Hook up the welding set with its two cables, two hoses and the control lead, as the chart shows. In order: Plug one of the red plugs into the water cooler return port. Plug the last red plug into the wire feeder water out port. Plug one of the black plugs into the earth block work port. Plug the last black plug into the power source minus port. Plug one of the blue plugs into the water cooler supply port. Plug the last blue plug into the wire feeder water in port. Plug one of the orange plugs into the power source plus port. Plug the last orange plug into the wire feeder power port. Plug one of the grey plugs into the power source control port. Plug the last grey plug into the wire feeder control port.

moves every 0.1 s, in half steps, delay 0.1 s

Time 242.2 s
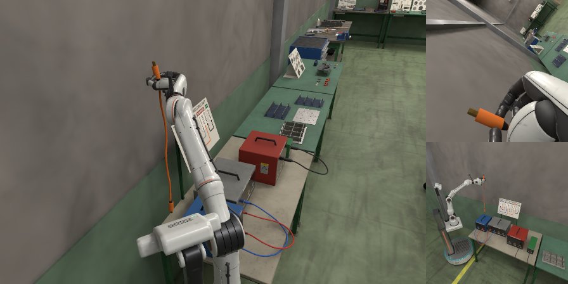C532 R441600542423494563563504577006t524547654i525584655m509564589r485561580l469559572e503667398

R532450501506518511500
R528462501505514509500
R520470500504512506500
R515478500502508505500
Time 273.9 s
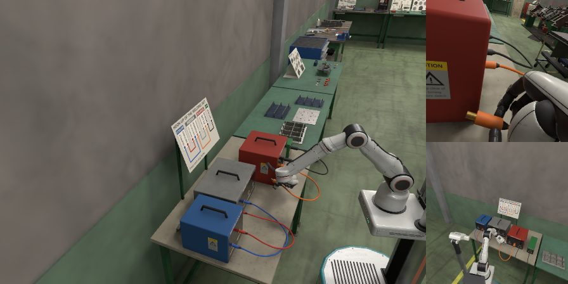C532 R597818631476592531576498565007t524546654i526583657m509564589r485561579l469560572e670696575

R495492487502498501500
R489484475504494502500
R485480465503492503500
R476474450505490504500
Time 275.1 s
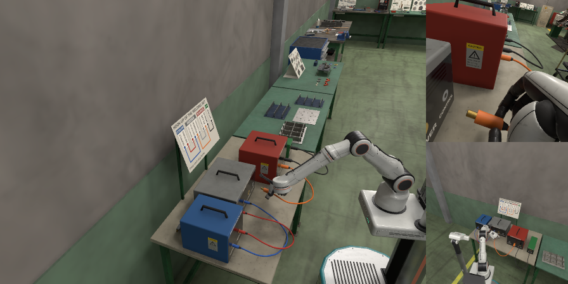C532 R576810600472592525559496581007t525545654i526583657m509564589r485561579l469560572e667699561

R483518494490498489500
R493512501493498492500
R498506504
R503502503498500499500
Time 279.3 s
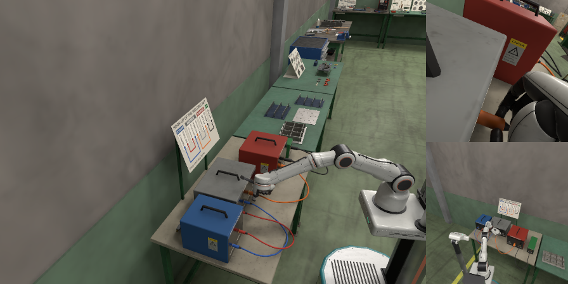C532 R557815604480597514549497587006t522546653i525584657m509564589r485561579l469560572e655718565

R483496510
R483496510
R485496509
hold
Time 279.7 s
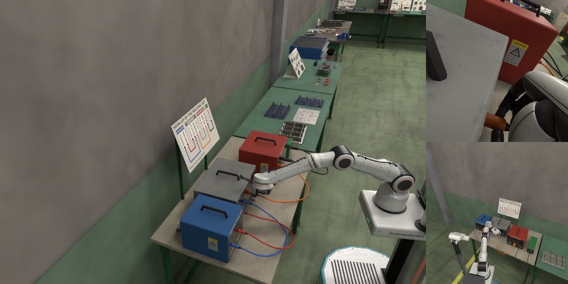C532 R555815604480597514549498587006t520547653i525584657m509564589r485561579l469560572e654720565

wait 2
R492496507
R495496506
R496498505
R496498505
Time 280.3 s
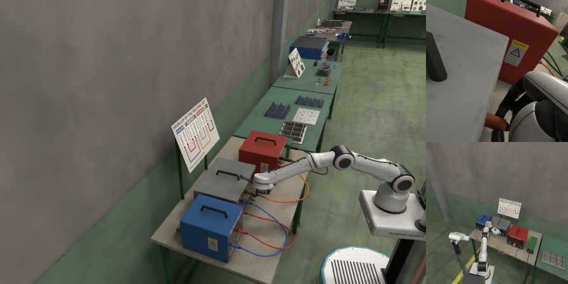C532 R555815604479597514548498587006t520546653i525584657m509564589r485561579l469560572e654720565

hold
R498498505
R498498504
hold
R498496504
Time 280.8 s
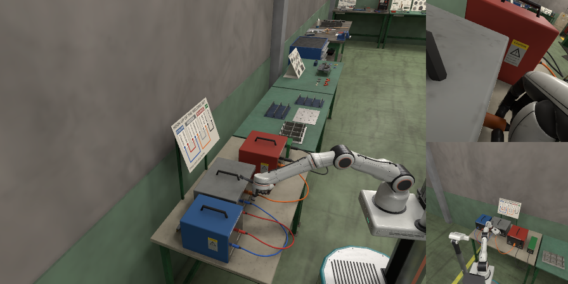C532 R555815604480597514548497588006t520546653i525584657m509564589r485561579l469560572e654719565

R501496503
hold
R501498503
hold
R504498502
hold
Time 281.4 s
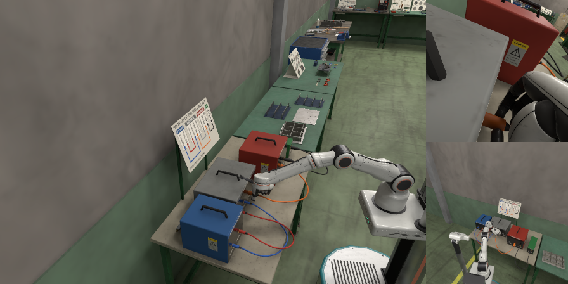C532 R555815604480597514548497588006t521546653i526584657m509564589r485561579l469560572e654719565

R504498502
R506498501
hold
hold
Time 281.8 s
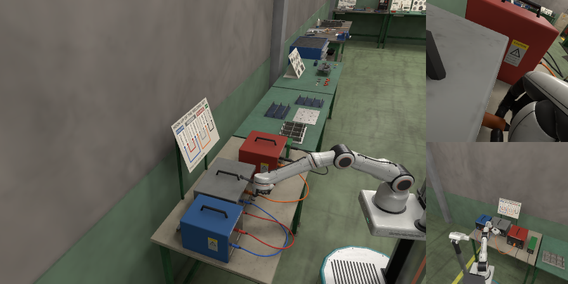C532 R556815604480597514548497588006t522546653i526583657m509564589r485561579l469560572e654718565

R504496502500500500500
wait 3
R504498502t503517493i503483490
Rt501507498i501492497
Rt500499500i501500500
Ri500501500
Rt501499500i500502500
Rt501499499i500502499r501500500l499500500
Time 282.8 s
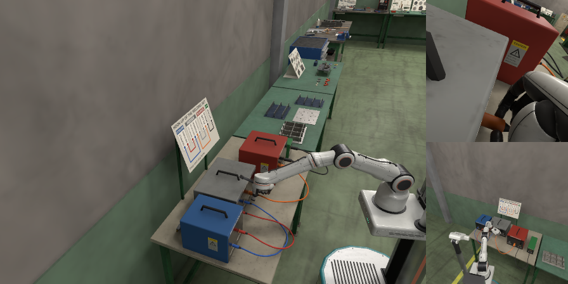C532 R556815604480597514548497588010t521543654i526585657m509564589r485561579l469560572e655718565

Rt500496500i499505499m500500501r501500501l499500501
Rt501492502i499509499m500499507r501499502l499499502
Rt502494501i499507500m500497510r500497509l501497507
Rt502499500m500498511r499498506l502497509
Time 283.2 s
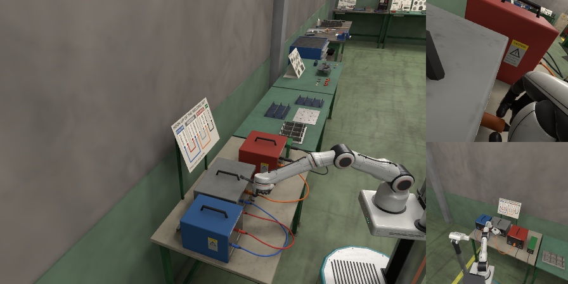C532 R556815604480597514548497588019t522538655i525593656m509563594r487560581l467559574e655718565

Rt501503500m499500508r500496506l502499505
Rt501503500m499501505r500498505l501500502
Rm500500503l501500502
Rm500500502
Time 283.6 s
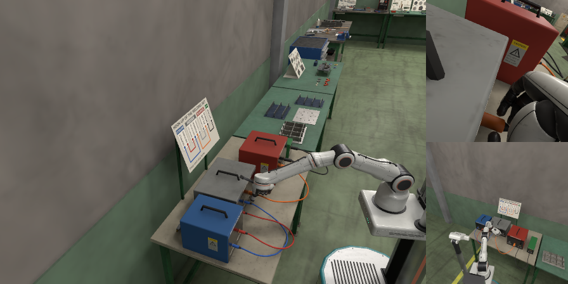C532 R556815604480597514548497588018t524539654i525594656m509562604r486556590l469557581e655718565

Rr500501502l500500502
Rr500501502l500499502
R504490500
R508480497500502500500
R513464495l501500501
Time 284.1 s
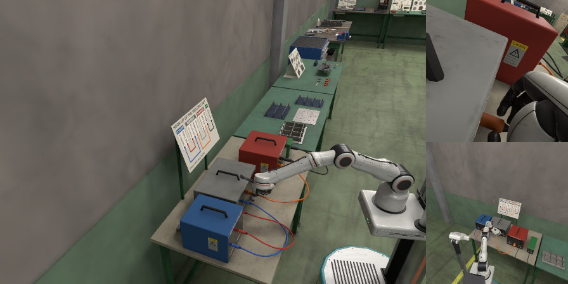C532 R556814604480597514548497588017t524540654i525594656m509562605r486557593l469556584e655718565

R516450494
R518432493500492500500
R525422489499484497500t500497500i500502500
R531414485499476497500t499494500i499505500
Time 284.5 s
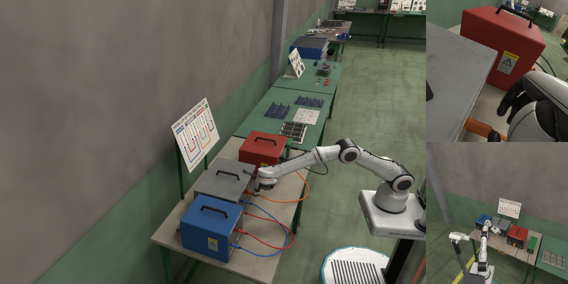C532 R559802603479597513545497589017t524540654i525594656m509562605r486557594l470556585e659710564

R533412484497468497500i499505500
R535410485497464497500
R537410486497462497500
R539412491498462495500
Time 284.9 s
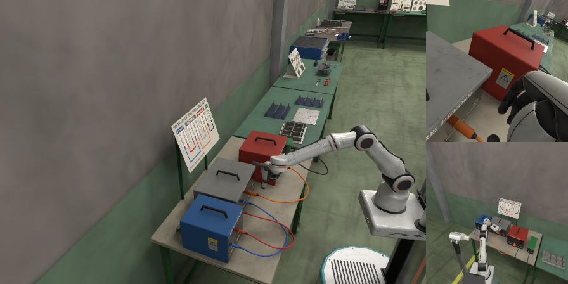C532 R566784599479598506521498598025t523534654i524600656m509562605r486557594l470556585e674692564

R539414500500464496500
R530436507499464497500
R519462511497462497500
R512482512497462497500
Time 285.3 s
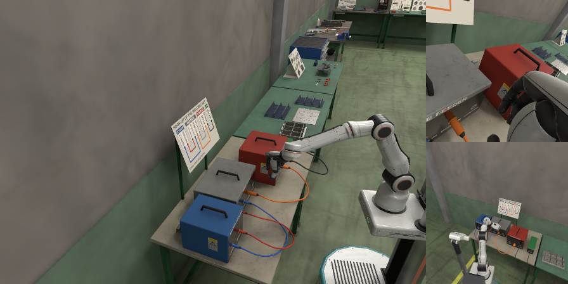C532 R573768598481598500493499600026t523534654i524600656m509562605r486557594l470556585e691678566

R510484513497464497500
R510484513496464498500
R510484513498464499500
R511484514498462499500
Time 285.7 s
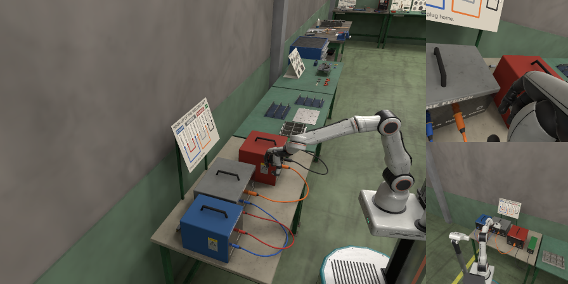C532 R574765600485599492465502594026t523534654i524600656m509562605r486557594l470556585e699674568

R510486513496462498500
R508488517496464498500
R508488517498464499500
R509488515498462499500
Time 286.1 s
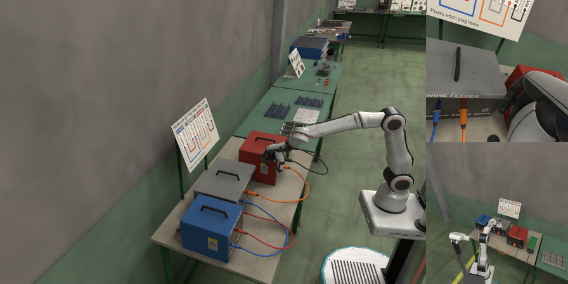C532 R576763603490599487440504580026t523534654i524600656m509562605r486557594l470556585e705672571

R509490515496462498500
R508490517497464497500
R506490516496464498500
R506490516496464498500
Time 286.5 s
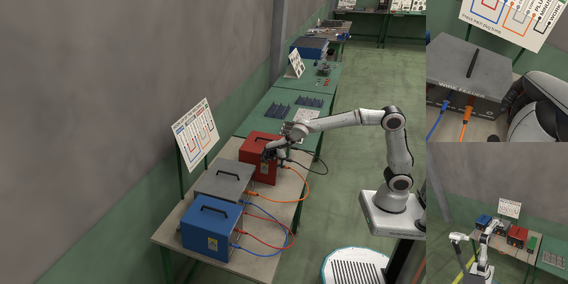C532 R578761606497599484420507559026t523534654i524600656m509562605r486557594l470556585e707671574

R508490517496462498500
R507490514496462498500
R507490514496462498500
R507490514497464497500
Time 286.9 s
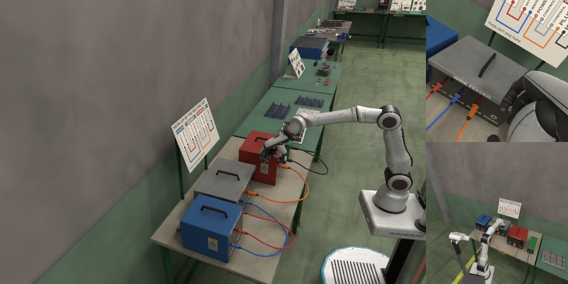C532 R579760609503598482406509534026t523534654i524600656m509562605r486557594l470556585e706672577

R509492515497464497500
R508492512495462496500
R507492514495462496500
R507492514496464498500
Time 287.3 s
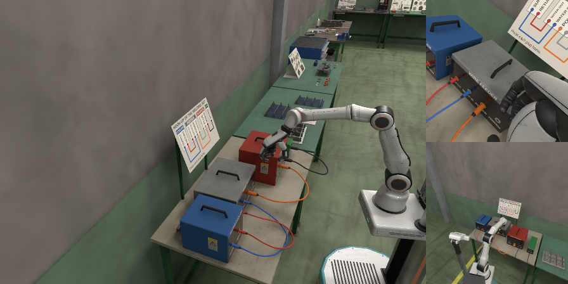C532 R581758612511598483401512506026t523534654i524600656m509562605r486557594l470556585e701675582

R510492513496464498500
R510490513495462496500
R507492514496462494500
R506494511497466497500
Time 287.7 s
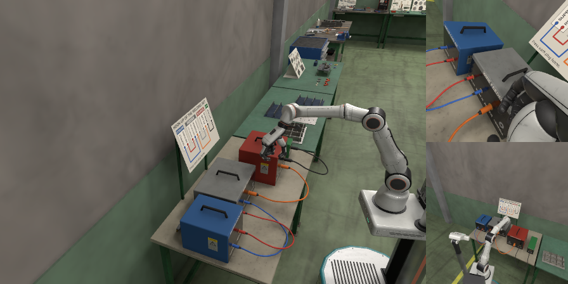C532 R582756615517597485404514478026t523534654i524600656m509562605r486557594l470556585e695679588

R507494510497468497500
R507492510497472497500
R506496507497480497500
R505496504499486497500
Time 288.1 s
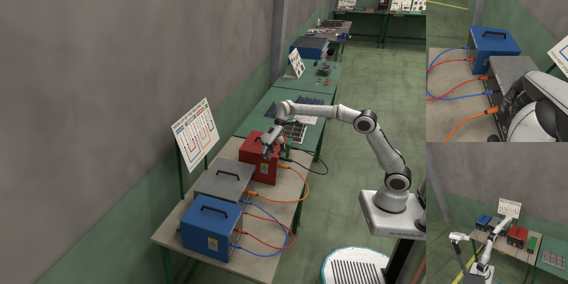C532 R583755617522597488411515456026t523534654i524600656m509562605r486557594l470556585e688685593

R504496502499490497500
hold
hold
hold
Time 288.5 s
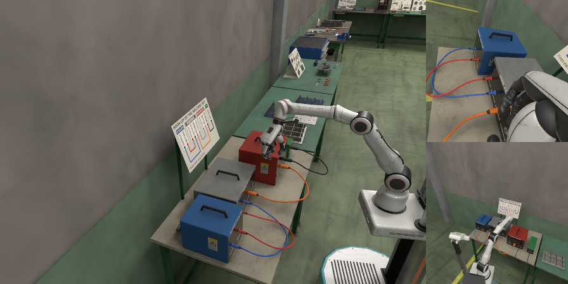C532 R584755618524596489414516451026t523534654i524600656m509562605r486557594l470556585e685688595

hold
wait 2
B501504498
B501509496
B502514494
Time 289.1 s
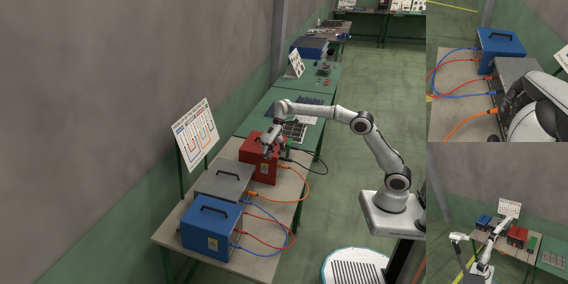C532 R584755618524596489414516451026t523534654i524600656m509562605r486557594l470556585e685688594

B502519492
B503524490
B504529487
B504534485
